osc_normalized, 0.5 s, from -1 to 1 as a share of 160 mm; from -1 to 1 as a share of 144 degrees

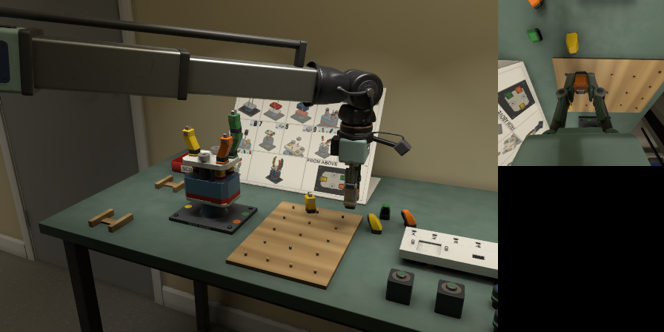R 639 -648 83, 0 0 -100, -100 -9 0, 21. Base. Camera -176 -850 456, 82 45 -35, 47 -88 -2

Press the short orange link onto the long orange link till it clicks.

[-0.081, 0.192, 0.601, 0.000, -0.001, 0.338, 1.00, 0.000, 0.000, 0.000]
